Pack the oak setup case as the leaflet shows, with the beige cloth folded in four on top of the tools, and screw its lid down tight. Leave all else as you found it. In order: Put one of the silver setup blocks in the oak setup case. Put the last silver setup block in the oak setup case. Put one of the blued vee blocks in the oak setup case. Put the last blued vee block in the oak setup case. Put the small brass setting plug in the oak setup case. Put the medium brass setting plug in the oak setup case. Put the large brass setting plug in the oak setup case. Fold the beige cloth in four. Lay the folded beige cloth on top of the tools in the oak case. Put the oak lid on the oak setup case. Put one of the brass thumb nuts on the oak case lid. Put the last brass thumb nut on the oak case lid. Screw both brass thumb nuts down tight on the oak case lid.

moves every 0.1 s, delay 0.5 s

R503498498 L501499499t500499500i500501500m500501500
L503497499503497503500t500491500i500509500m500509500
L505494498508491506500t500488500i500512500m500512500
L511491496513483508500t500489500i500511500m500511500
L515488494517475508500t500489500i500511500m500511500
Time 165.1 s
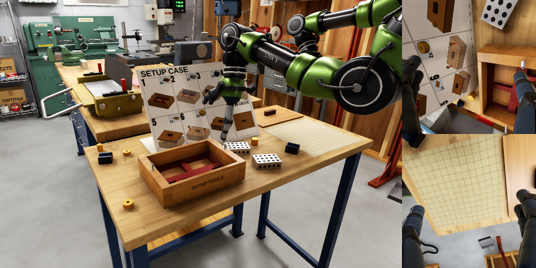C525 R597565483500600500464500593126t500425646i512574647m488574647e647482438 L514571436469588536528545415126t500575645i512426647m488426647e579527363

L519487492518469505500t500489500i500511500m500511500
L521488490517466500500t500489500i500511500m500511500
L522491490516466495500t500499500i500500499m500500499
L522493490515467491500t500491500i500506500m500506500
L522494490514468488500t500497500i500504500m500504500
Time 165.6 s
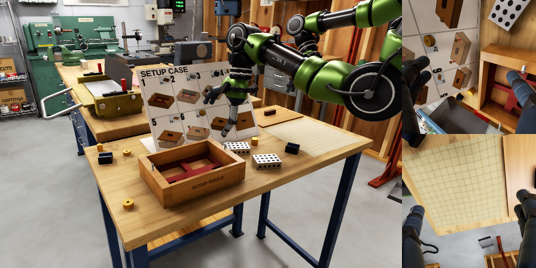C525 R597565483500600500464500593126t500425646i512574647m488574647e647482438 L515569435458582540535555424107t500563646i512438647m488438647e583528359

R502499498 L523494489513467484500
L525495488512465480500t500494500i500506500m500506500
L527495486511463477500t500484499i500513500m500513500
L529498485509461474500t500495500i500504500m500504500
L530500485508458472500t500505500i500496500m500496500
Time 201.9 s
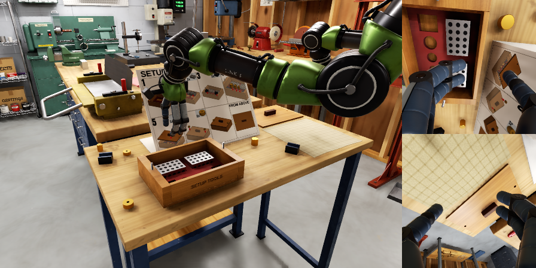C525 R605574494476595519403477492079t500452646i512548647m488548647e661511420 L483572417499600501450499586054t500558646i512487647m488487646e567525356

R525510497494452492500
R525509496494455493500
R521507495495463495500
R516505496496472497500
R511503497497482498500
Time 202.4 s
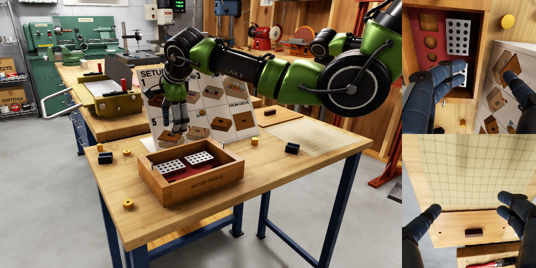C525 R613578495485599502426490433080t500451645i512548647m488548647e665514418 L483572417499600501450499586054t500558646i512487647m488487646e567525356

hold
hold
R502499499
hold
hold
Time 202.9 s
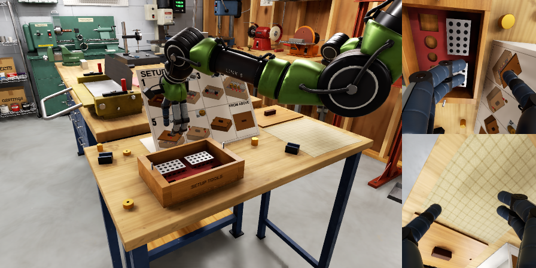C525 R622582493497599487476487404080t500451645i512548647m488548647e673519415 L483572416499600501450499586054t500558646i512487647m488487646e567525356

hold
hold
R503499498
hold
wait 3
B500502499
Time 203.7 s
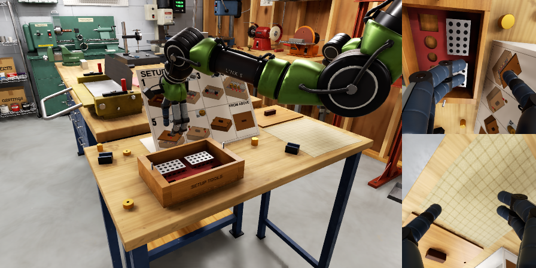C525 R622582493497599487478487403080t500451645i512548647m488548647e673519414 L483572417499600501450499586054t500558646i512487647m488487646e567525356

B498507496
B496515492
B493524488
B492531485
B490538482
B488545478
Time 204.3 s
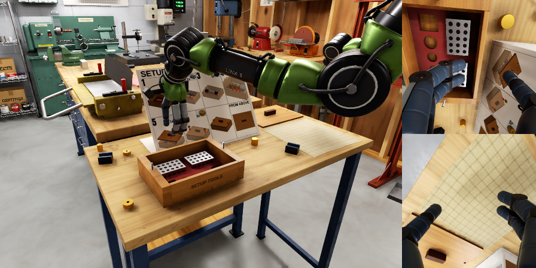C525 R623582492497599487478486403080t500451645i512548647m488548647e673519413 L483572417499600501450499587054t500558646i512487647m488487646e566525356

B487550475
B486554473
B486558471
B485561469
B485562469
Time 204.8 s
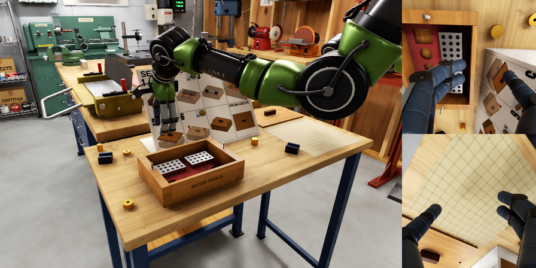C525 R618582485496599487473486405080t500451645i512548647m488548647e665519405 L474572417499600501455499589054t500558646i512487647m488487646e556525352

B484563469
B484562469
B485560470
B486557472
B486554474
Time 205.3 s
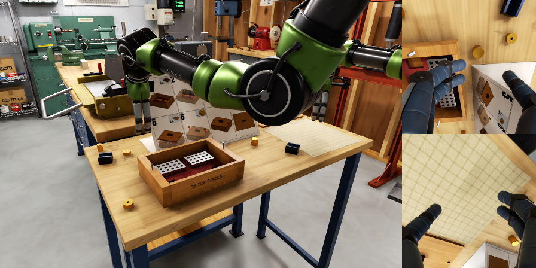C525 R608582471495599487463487408080t500451645i512548647m488548647e647519387 L457572419499600501465499593054t500558646i512487647m488487646e533525346

B487549476
B489543479
B491536482
B493529485
B494521489
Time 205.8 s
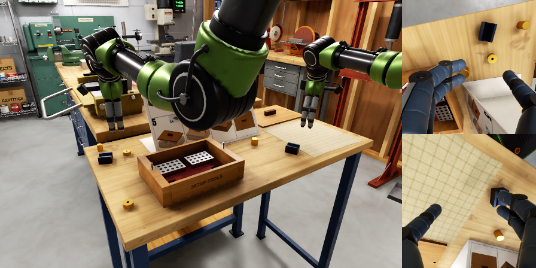C525 R593582456494599488452487413080t500451645i512548647m488548647e620519367 L438572422499600501476499597054t500558646i512487647m488487646e502525341

B496513493
hold
R502499499
hold
hold
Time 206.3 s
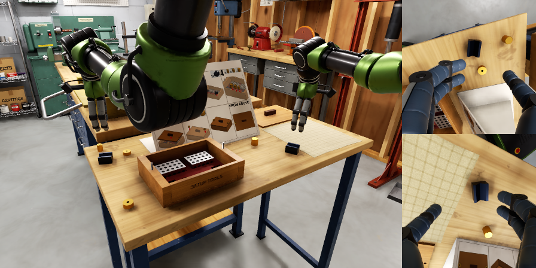C525 R585582449493599489447487417080t500451645i512548647m488548647e607519358 L428572426500600501482499598054t500558646i512487647m488487646e487525340

hold
hold
L498508496
L497517494
L496523493
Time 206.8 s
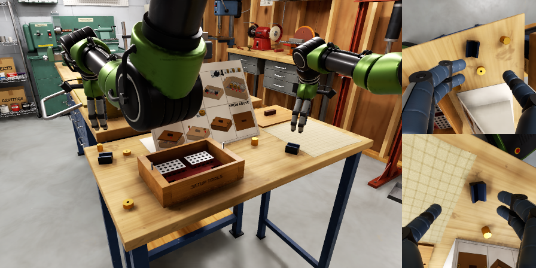C525 R586582449493599488446486417080t500451645i512548647m488548647e606519358 L429572426499600501483499598054t500558646i512487647m488487646e486525340

L495521494501499500500
L496514495
L498507497
L500501499500500500500
L501499499
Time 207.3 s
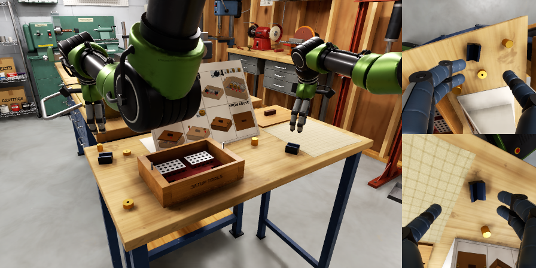C525 R585582449493599489446487417080t500451645i512548647m488548647e606519358 L427577425500600501483499598054t500558646i512487647m488487646e486525340

hold
Lt500490500i500502500m500501500
L501499499t500489500
hold
hold
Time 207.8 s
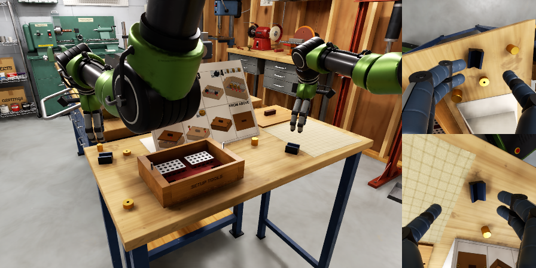C525 R585582449493599489446487417080t500451645i512548647m488548647e606519358 L425581424500600501482499598054t500558646i512487647m488487646e485525339

hold
Lt500499500
hold
hold
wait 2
L503506499
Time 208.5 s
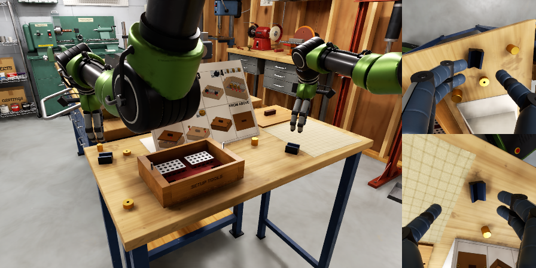C525 R585582449493599489446487417080t500451645i512548647m488548647e606519358 L425581424500600501482499598041t500547646i512489647m488488646e485525339

L505514498
L507524497500499500500
L506528497
L505529497
L503527498
L501524499
L500520500
L500512500
hold
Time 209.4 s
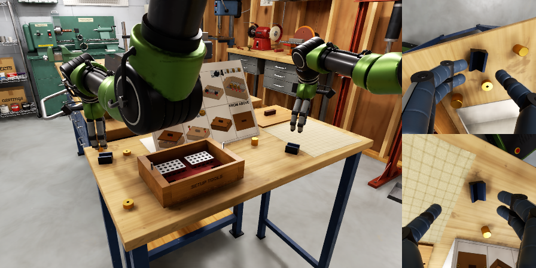C525 R585582449493599489446487417080t500451645i512548647m488548647e606519358 L427589423500600501481499598041t500547646i512489647m488488646e486525339

hold
L501499498
hold
Lt500490500i500510495m500509497
L501499499t500488500i500512494m500513494
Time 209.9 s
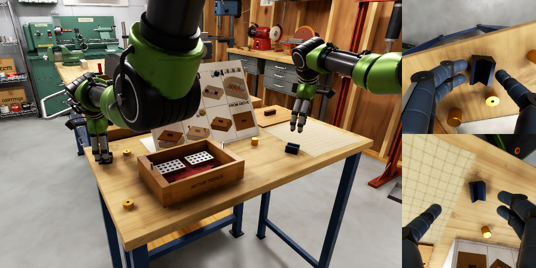C525 R585582449493599489446487417080t500451645i512548647m488548647e606519358 L427598423500600501481499598041t500547646i512489647m488488646e485525340

hold
Lt500490500i500507496m500508496
Lt500485499i500511494m500511494
Lt500481497i500514491m500514491
Lt500477496i500516490m500516490
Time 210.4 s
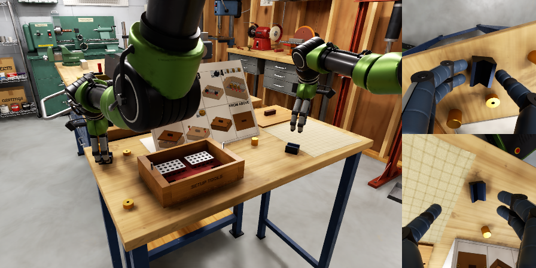C525 R585582449493599489446487417080t500451645i512548647m488548647e606519358 L427599423500600501481499598033t500543646i512493645m488492645e485525340

Lt500473494i500516490m500516490
Li500516490m500516490
hold
hold
L501489498
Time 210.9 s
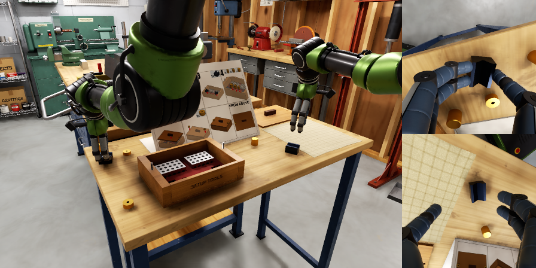C525 R585582449493599489446487417080t500451645i512548647m488548647e606519358 L427599423500600501481499598026t500540646i512497642m488497642e485525340

L503479498
L509464497502505501500
L520455495504511501500
L536454491507520501500
L550460488509525500500
L561472486510529499500
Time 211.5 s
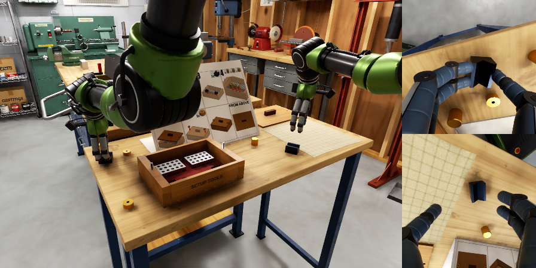C525 R585582449493599488446487417080t500451645i512548647m488548647e606519358 L427596423500600501481499598025t500540646i512498641m488497642e486525339

L567483486510530499500
L570493486510530498500
L571499486510529497500
L572501484509529496500
L573501483509529495500
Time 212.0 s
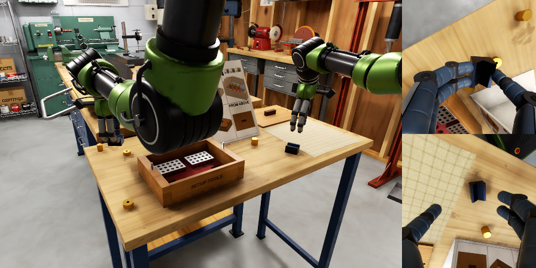C525 R585582449493599488446487417080t500451645i512548647m488548647e606519358 L440581420500600510504490599025t500540646i512498641m488497641e493529331

L573501483508529494500
L572502483508528493500
L570502484508528493500
L567505485507528492500
L556513488506524493500
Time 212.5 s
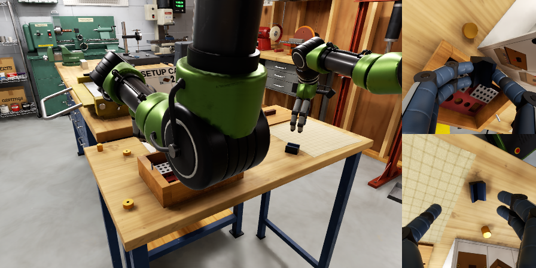C525 R585582449493599488446487417080t500451645i512548647m488548647e606519358 L470578414510597521545477586025t500540646i512498641m488497641e505532317

L542521491504518494500
L525526495502511496500
L512524498
L504516499
hold
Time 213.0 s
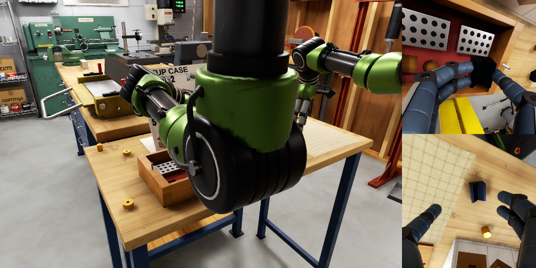C525 R585582449493599489446487417080t500451645i512548647m488548647e606519358 L502580407530592524575462555025t500540646i512498641m488497641e512532306

hold
hold
L501499499501500499500
L501501499504499498500
L501503500507499497500
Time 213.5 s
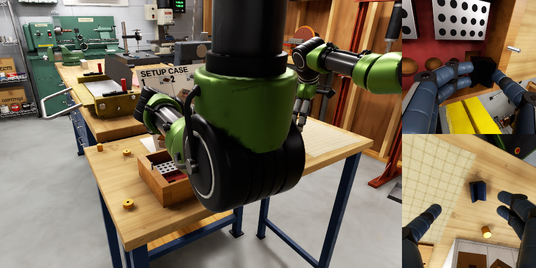C525 R585582449493599489446487417080t500451645i512548647m488548647e606519358 L509589405535591522578459547025t500540646i512498641m488497641e511533307

L500505499509498497500
L500506499510498496500
L501507498510499497500
L501507498508499498500
L501507498506499499500
L501506498504499500500
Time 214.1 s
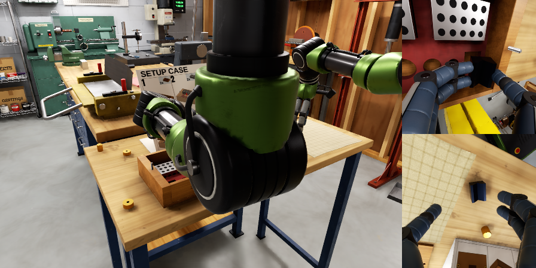C525 R585582449493599488446487417080t500451645i512548647m488548647e606519358 L509590406537589525577455546025t500540646i512498641m488497641e512532306

L501505499
L501504499
hold
L500501497499500501500
L500499495498500503500
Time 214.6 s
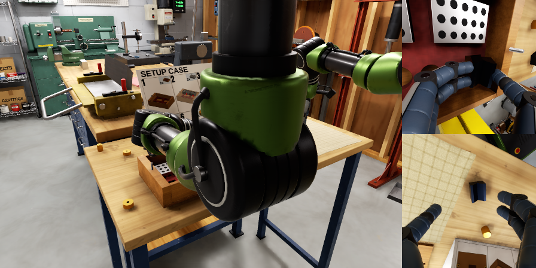C525 R585582449493599489446487417080t500451645i512548647m488548647e606519358 L509593406540584538574447541025t500540646i512498641m488497641e513532304

L500499496494500504500
L501498499489501505500
L502499503485502507500
L502500504483502511500
L502502504486501510500
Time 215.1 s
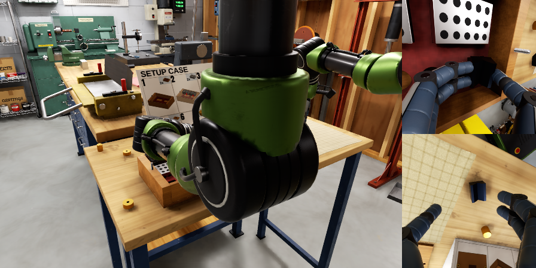C525 R585582449493599489446487417080t500451645i512548647m488548647e606519358 L509595405539584538574447541025t500540646i512498641m488497641e514532303

L502503502491500507500
L501503500
L501502500
L501500499
hold
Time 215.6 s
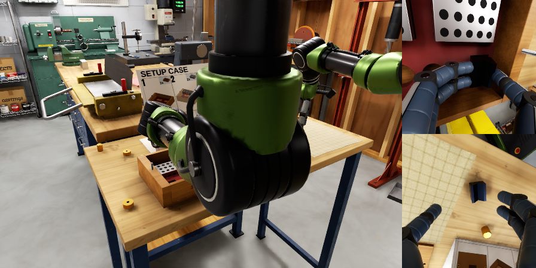C525 R586582449493599489446487417080t500451645i512548647m488548647e606519358 L510596406530593522580464547025t500540646i512498641m488498641e511533307

hold
Lt500500499i500499501m500499501
Lt500503500i500488506m500488506
Lt500504500i500485506m500485506
Lt500505501i500484506m500484506
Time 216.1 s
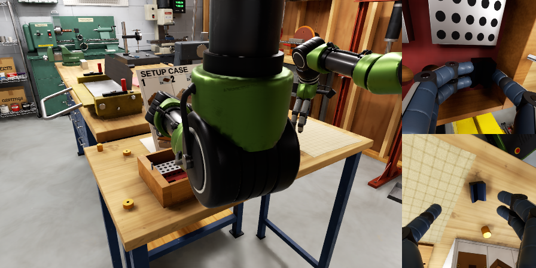C525 R585582449493599489446487417080t500451645i512548647m488548647e606519358 L510597406526595517581469549025t500540646i512498641m488498641e511533308

Li500490504m500489504
Lt500505500
Li500496502m500495503
Li500498501m500497502
Lt500506499i500501500m500499501
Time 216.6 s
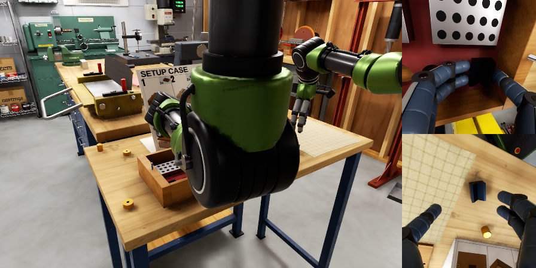C525 R585582449493599489446487417080t500451645i512548647m488548647e606519358 L510596406526595517581469549034t500541646i512490645m488490645e511533308

Li500503499m500501500
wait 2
L502501500t500497501m500500499
Lt500495501
L502500500t500494502
L501495499t500495501i500499500
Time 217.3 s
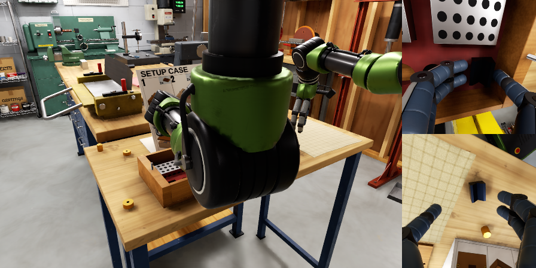C525 R585582449493599489446487417080t500451645i512548647m488548647e606519358 L510596406526595516581470549036t500544646i512490645m488491645e511533308

L500491499t500497501
L499487498t500500499m500500501
L500501499t500502498
Lt500504498
Lt500502499i500500501m500500501
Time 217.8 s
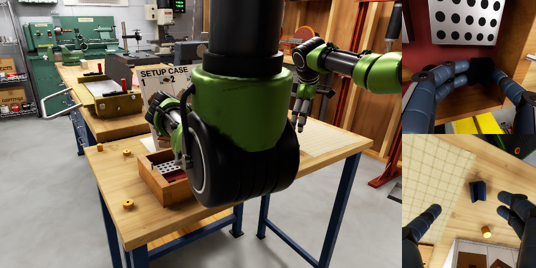C525 R586582449493599489446487417080t500451645i512548647m488548647e606519358 L510596406526595517581469549031t500540647i512492645m488491644e511533308

Lt500501500
Lt500499500
L501498499
L501494498
L501490497
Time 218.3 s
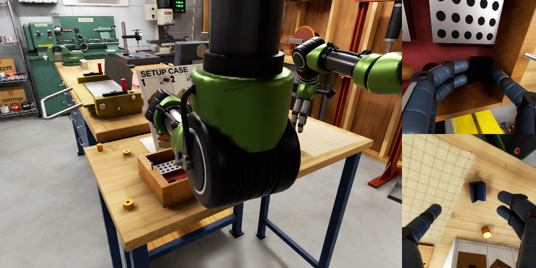C525 R585582449493599489446487417080t500451645i512548647m488548647e606519358 L510596406526595516581470549034t500542645i512491645m488491645e511533308

L501488497
L501490497
L501493498
hold
hold
hold
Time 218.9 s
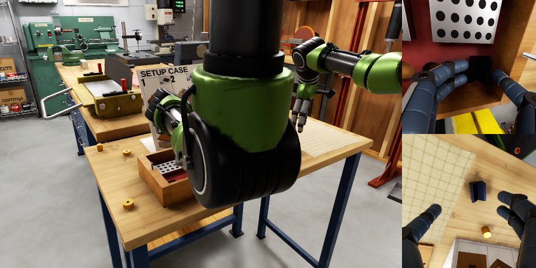C525 R585582449493599489446487417080t500451645i512548647m488548647e606519358 L510594406526595517582470549033t500541645i512491646m488491646e511533307

L500499499
L499498499498500502500
L498497498497500504500
L497498498496500506500
L496499497496500507500
L496500497495500507500
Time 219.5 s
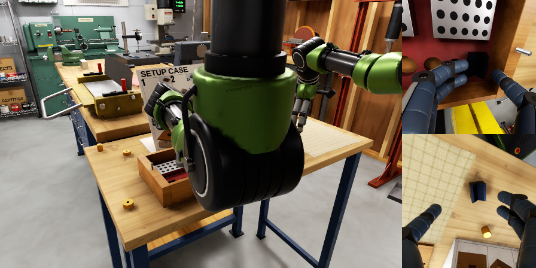C525 R585582449493599489446487417080t500451645i512548647m488548647e606519358 L510592406526595516582470549033t500541645i512491646m488491646e511533306

L496500496495500507500
L496500497496500506500
L497501498497500504500
L499503499
L500504499
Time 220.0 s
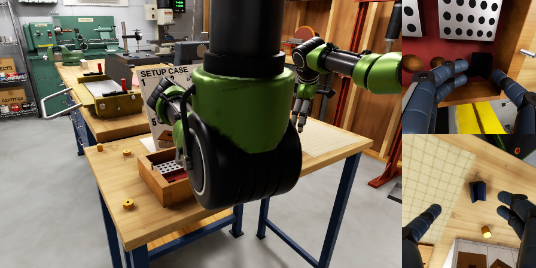C525 R585582449493599489446487417080t500451645i512548647m488548647e606519358 L509592405519598512583478551033t500541645i512491646m488491646e511533307

L501504499
L501503499
L500503498
L500504498
L500504499
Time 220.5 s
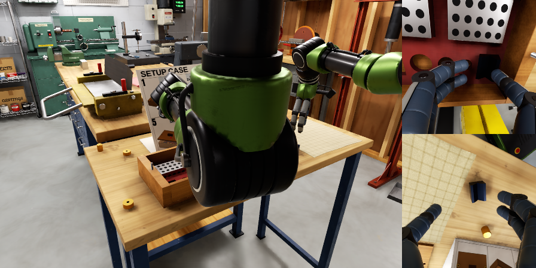C525 R585582449493599489446487417080t500451645i512548647m488548647e606519358 L507592404512599507584486552033t500541645i512491646m488491646e510533308

L501503499
hold
hold
hold
L500494499
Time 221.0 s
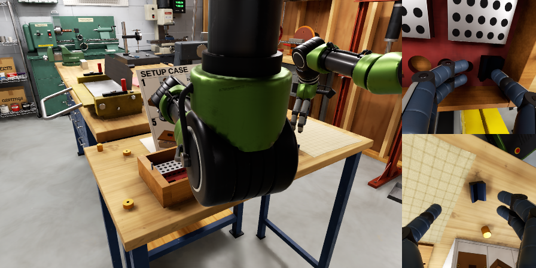C525 R585582449493599489446487417080t500451645i512548647m488548647e606519358 L507594404512599507585486552033t500541645i512491646m488491646e510533308

L500489499
L501486499
L501486498
L501490499
hold
hold
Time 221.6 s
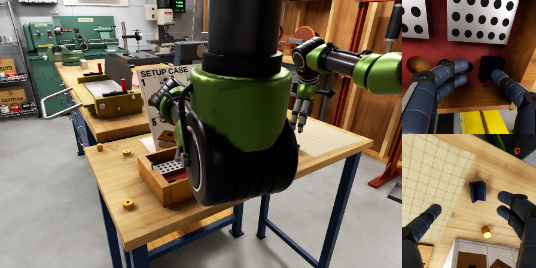C525 R585582449493599489446487417080t500451645i512548647m488548647e606519358 L507594404512599507585486552033t500541645i512491646m488491646e510533308

L501499499
hold
R500497499 L501497499
R499489499 L500489499
R498478500 L499478499501501501500
